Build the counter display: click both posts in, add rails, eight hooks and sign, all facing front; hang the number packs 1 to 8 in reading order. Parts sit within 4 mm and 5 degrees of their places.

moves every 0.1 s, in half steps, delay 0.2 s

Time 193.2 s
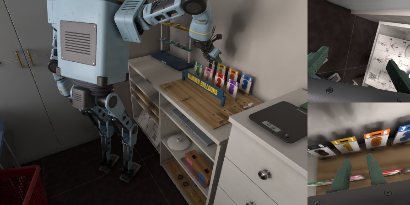C534 R597624535561570536549501413030e541530469 L371757601546580539572441537110e333637574

R524534401
R526534399
R530534402
R531536405
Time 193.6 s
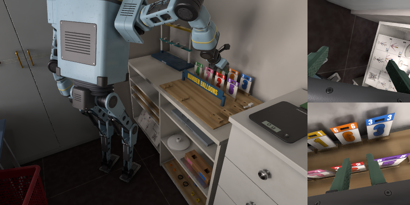C534 R602631512562570536548502412030e533534458 L370757601546580539572441537110e333637574

R535538406500502500500
R541540407
R544542412498502499500
R545542421
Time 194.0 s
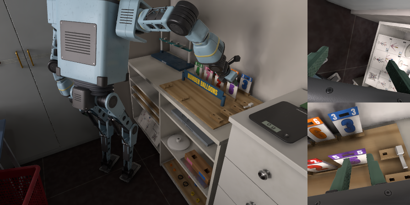C534 R609639491562570536548502412030e527545449 L370757601546580539572441537110e333637574

R545540431498502499500
R543538447
R538536466
R530530487500502500500
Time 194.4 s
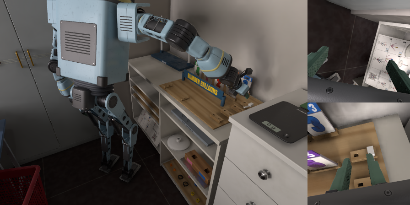C534 R619649474563570535547502412030e526560446 L371757601546580539572441537110e333637574

R525524500
R515514506
hold
R500500500
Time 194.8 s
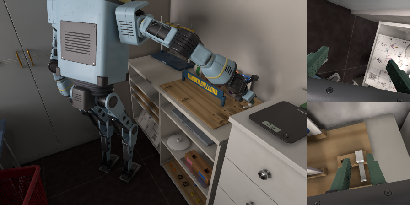C534 R625656472563570534546502411030e530570450 L371757601546580539572441537110e333637574

hold
hold
R504506501
R509512504
R513516507499500498500
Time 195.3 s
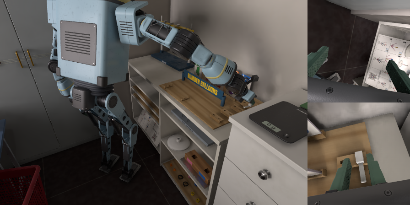C534 R626656472563570534546502411030e530570450 L370757601546580539572441537110e333637574

R513516507
R511514505
R509510504
R509508504
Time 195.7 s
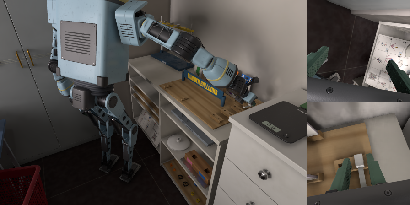C534 R628659474564569534546501411030e532574452 L371757601546580539572441537110e333637574

R507508504
hold
R502502501
hold
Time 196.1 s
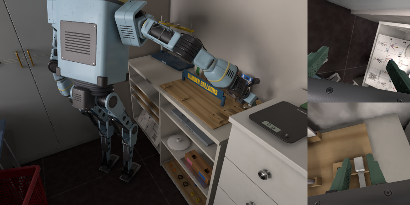C534 R630661475564569534546501411030e534576455 L371757601546580539572441537110e333637574

hold
R500500500500500500470
hold
hold
hold
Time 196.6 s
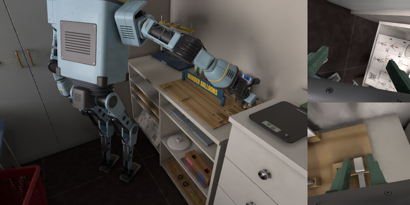C534 R630661475564569534546501411030e534576455 L371757601546580539572441537110e333637574

hold
R500496500
R498488499
R500484500
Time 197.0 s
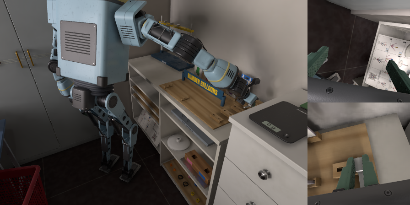C534 R630661475564569534546501411015e534576455 L370757601546580539572441537110e333637574

R500482500
R500478500
R500476500
R500482500
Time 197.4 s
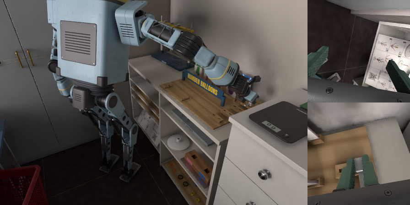C534 R630657475564569534546501411015e534573454 L371757601546580539572441537110e333637574

hold
hold
R496490507
R494480517
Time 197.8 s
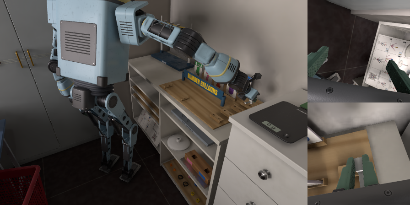C534 R630654475564569534546501411015e534570453 L370757601546580539572441537110e333637574

R490468529
R488458536
R483448547499500502500
R479442557
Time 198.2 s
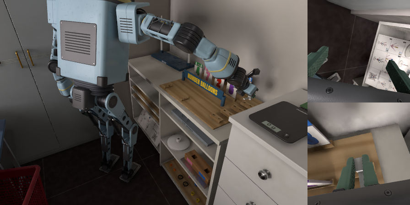C534 R628649479564569533546501411015e534565453 L371757601546580539572441537110e333637574

R478438562
R477438564500498500500
R474438570
R470438575
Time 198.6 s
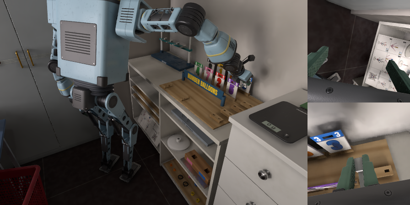C534 R624635492563570533546501411015e535548455 L370757601546580539572441537110e333637574

R469440579
R468444583e506424555
R468448585e507428562
R465454586e504434563
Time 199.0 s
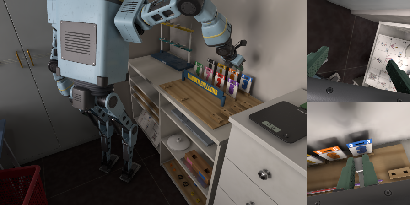C534 R617621509563570533547500412015e536530463 L371757601546580539572441537110e333637574

R463458587502498501500
R462464591
R462464591
R460468591
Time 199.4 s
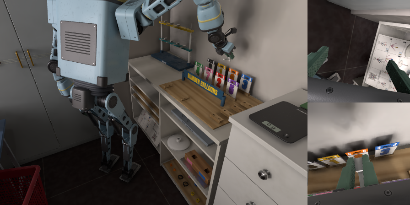C534 R609612529562570534547501412015e537516477 L371757601546580539572441537110e332637574

R458468590
R458466590
R458466590e487464567
R456466590499498502500e486472552
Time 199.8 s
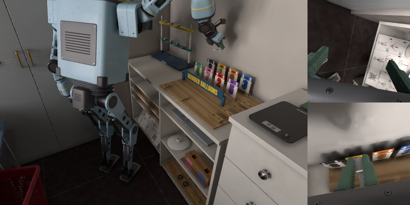C534 R600605549562570534548500412015e537506492 L370757601546580539572441537110e332637574

R454464587e487478540
R454460587e489482534
R452462587502498501500e490488530
R451462584501498502500e493492525
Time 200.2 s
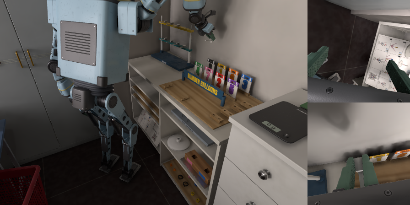C534 R590597569561571534548500412015e534499505 L370757601546580539572441537110e332637574

R451460584501498502500e500498523
R451458586e509506521
R452464587500498500500e521516524
R454466587e525522529
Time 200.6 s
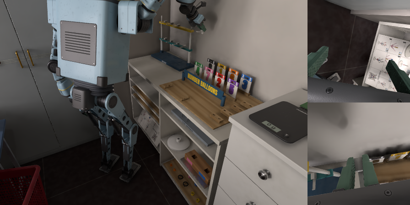C534 R577587590560572535549501413015e533498513 L371757601546580539572441537110e332637574

R456468590502498501500e529526541
R457476594e529532555
R465488594500496500500e528538565
R474504592e528546574
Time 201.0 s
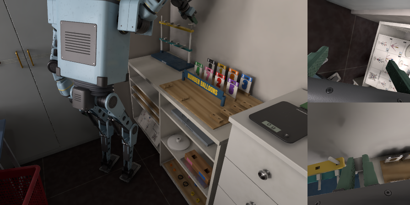C534 R567580610559572536551501414015e539503523 L371757602546580539572441537110e332637574

R482512584501498498500e523546570
R487524573501498496500e517548569
R492530554e517548552
R496528538501498498500e515542537
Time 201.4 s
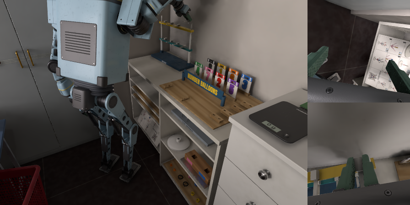C534 R562584628559572536552500415015e544513539 L371757601546580538572441537110e332637574

R499526520e513532522
R498526508e512526511
R499514502e508514502
R501510498
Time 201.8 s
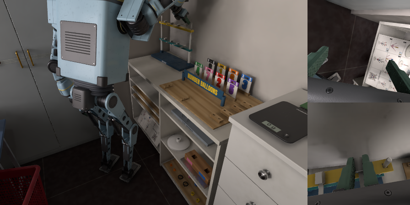C534 R561589634559571537553500415015e547521544 L371757602546580539572441537110e333637574

hold
hold
R495500503499498498500
R493500504e503508503
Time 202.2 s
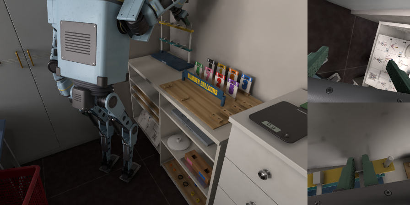C534 R561590634559572537553500415015e547521544 L370757601546580539572441537110e333637574

R490502506e507516504
R493502504500498500500e507516504
R495500503
hold
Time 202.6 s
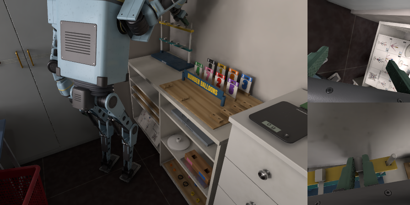C534 R559591635560571537554498416015e548524545 L370757601546580539572441537110e332637574

hold
hold
R500502500e504508499
R499504502e506512500
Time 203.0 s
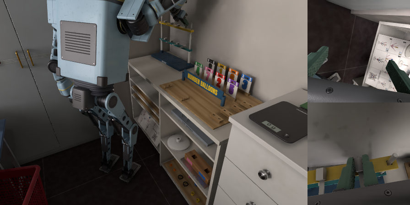C534 R559591635560571537554498416015e548524545 L371757601546580539572441537110e333637574

R500508500e508516500
R500506500e508516500
R498504499e509516498
R499504498e506514500
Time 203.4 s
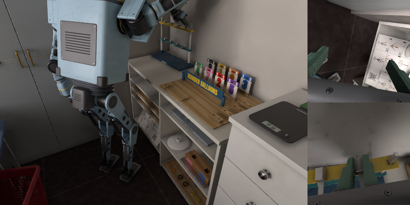C534 R559592635560571537554498416015e550526545 L370757601546580539572441537110e332637574

R497504497e506514500
R497506497e506514500
R500508500e506512500
R502512501
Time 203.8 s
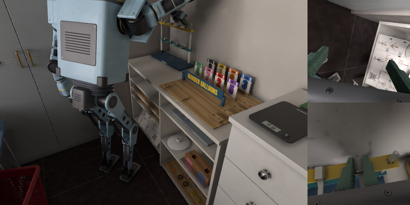C534 R558592635560571538555498416015e551529545 L371757601546580539572441537110e332637574

R502512501
R502514501
hold
R500502500
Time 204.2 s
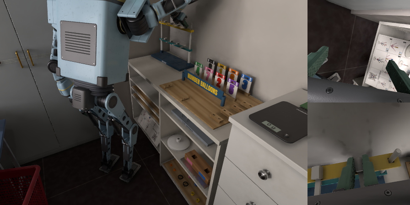C534 R559595635559571537555499416015e552531545 L370757601546580539572441537110e332637574

hold
hold
R500504500498500499514
R500504500498500499507
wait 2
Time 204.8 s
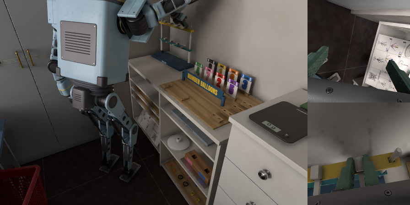C534 R559595635560571537554498416028e552532546 L370757601546580539572441537110e332637574

R497494497
R489486493
R482478489
R479476486
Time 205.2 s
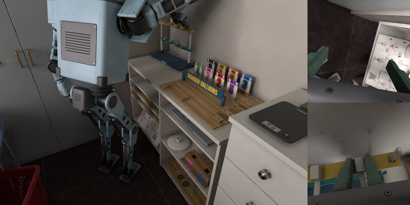C534 R558595635560571537555498416022e552531546 L371757601546580539572441537110e332637574

R485480479499498502500
R494492467498492501500
R506502454495486503500
R513506441493480502500
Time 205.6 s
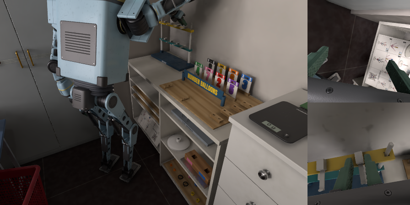C534 R555590631559571537555498417022e552529543 L370757601546580539572441537110e332637574

R519510428491476502500
R522514417491472504500
R524520407488470505500
R525524403488468505500
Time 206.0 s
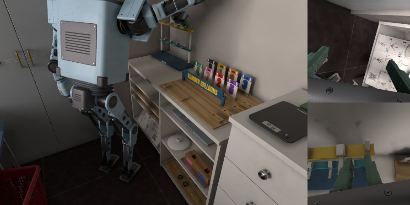C534 R558592616551575543569494428022e558534519 L371757601546580539572441537110e332637574

R525526405489466503500
R525530405489466503500
R522534407489468503500
R522538407487468503500e461622405
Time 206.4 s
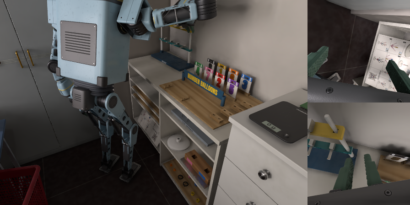C534 R563596598539579547583492445022e559547497 L371757601546580539572441537110e332637574

R522540407487466503500e448612420
R523540405489466503500
R518536406489466503500
R517538403489468503500
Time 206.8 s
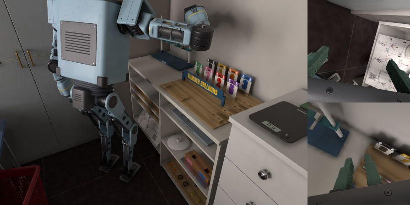C534 R568604575523584549596491472022e547580471 L370757601546580539572441537110e332637574

R515538405489468501500
R510540407489466501500
R507542409489466503500
R507548411489466503500
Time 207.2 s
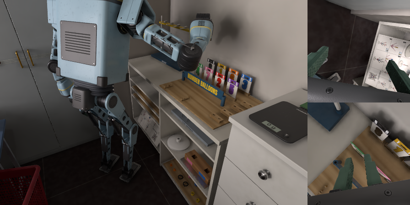C534 R572612554509588547600491498022e534593461 L370757601546580539572441537110e333637574

R506552413489466503500
R504556414489466503500
R502558422489466503500
R501560432489470501500
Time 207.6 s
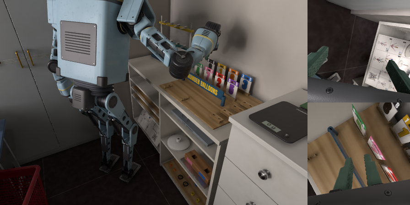C534 R573622537497591542598494521022e527595457 L371757601546580539572441537110e333637574

R499560448491476502500
R496556468493482502500
R495548486496490501500
R496536499498496499500
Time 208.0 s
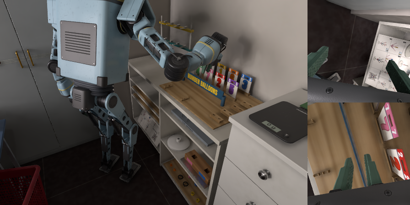C534 R574635522486593534591498542022e523596454 L371757601546580539572441537110e333637574

R497522503
R497510503
hold
hold
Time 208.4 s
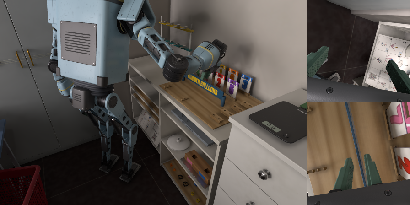C534 R573643521484594532588499547022e522597454 L371757601546580539572441537110e333637574

hold
R499508504e502494499
R496518509500498500500
R495522511
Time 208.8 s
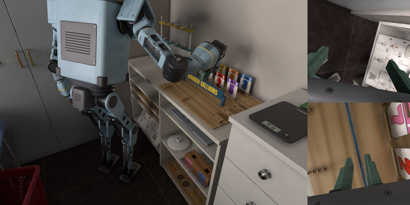C534 R573644521484594532588499547022e522597454 L370757601546580539572441537110e333637574

R495522511501498498500
R496518509
R497516505
R499512504
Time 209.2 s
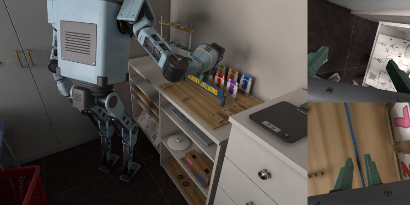C534 R571649524485594531588498548022e522598454 L371757601546580539572441537110e333637574

R499510504
R497506503
hold
R500500500
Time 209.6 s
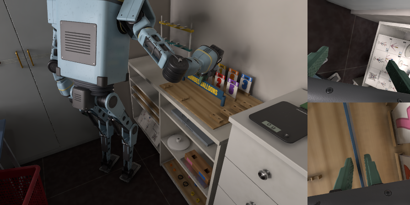C534 R571651524485594532588498548022e522598455 L371757601546580539572441537110e333637574

hold
R500500500500500500478
R500500500
hold
hold
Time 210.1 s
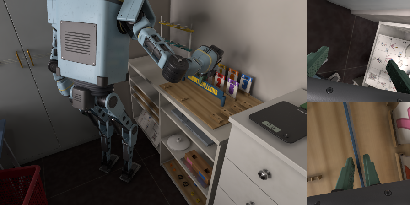C534 R571651524485594532588498548011e522598455 L371757601546580539572441537110e333637574

hold
R500494500
R500486500
R500480500
R500476500
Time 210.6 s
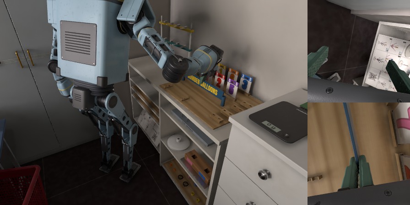C534 R571650524485594532588498548004e522598455 L370757601546580539572441537110e333637574

R502474501
R500474500
R500484500
hold
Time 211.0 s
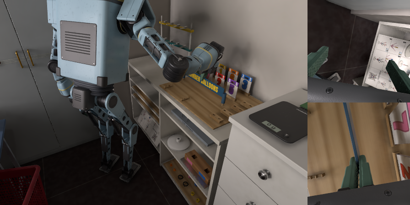C534 R571645524485594532588498548004e522597454 L371757601546580539572441537110e333637574

hold
R499494512501502504500
R495486526502504507500
R494480540506506510500
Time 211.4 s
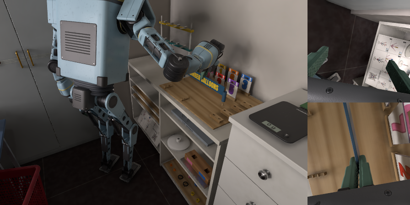C534 R571643524485594532588498548004e523597454 L370757601546580539572441537110e333637574

R490476553507506512500
R487472567508506517500
R483468580511506521500
R478468591511506521500e548486537
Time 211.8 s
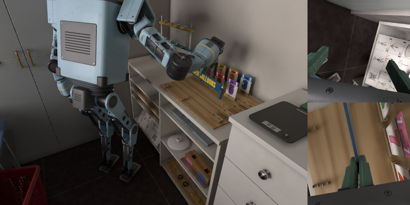C534 R569639534478591536590505544004e529596459 L370757601546580539572441537110e333637574

R475470597511504521500e551480540
R472474600511502521500e554476547
R469478602509500521500
R469482595508496517500
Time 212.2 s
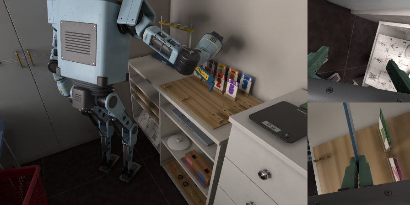C534 R564632555464583543589517542004e541592468 L371757601546580538572441537110e332637574

R469486585509496515500
R470488575507496512500
R473488563504496509500
R474488559504496509500
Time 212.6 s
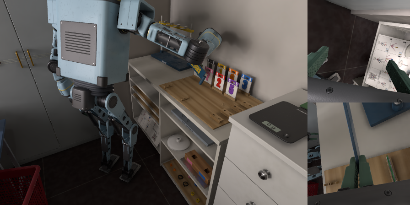C534 R558629572454576546586525544004e549586477 L371757601546580539572441537110e332637574

R471486563504494509500
R462482573504492509500
R454478581504490507500
R447472583503488505500
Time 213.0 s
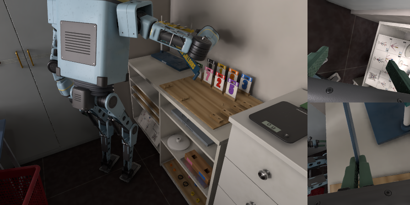C534 R552626586447571546582530548004e554588488 L370757601546580539572441537110e332637574

R445466583501488504500
R448458581499488502500
R455452579499490498500
R461444577498492493500
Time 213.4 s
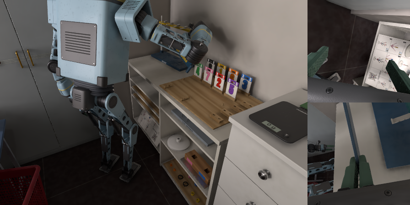C534 R540619606439568541576534556004e554600513 L371757601546580539572441537110e332637574

R469436572496492491500
R478428569495492488500
R485424566495494488500
R492422564494496484500
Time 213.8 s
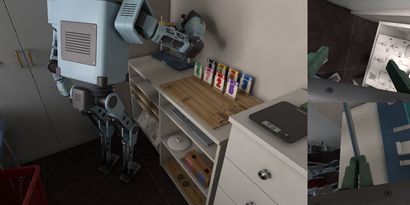C534 R532608620440571536574532560004e553598530 L371757601546580539572441537110e332637574

R496420561494498482500
R503418561494500482500
R507420560495500480500e480412575
R513420561495502478500e475404570
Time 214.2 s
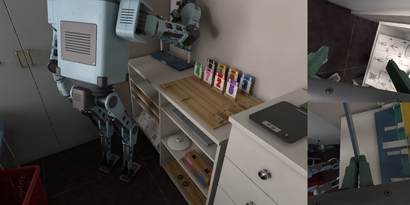C534 R530589636449581530575526561004e550582556 L371757601546580539572441537110e332637574

R521424561498504477500e466406566
R528432559498506477500
R532440552500508477500
R532456544501508480500
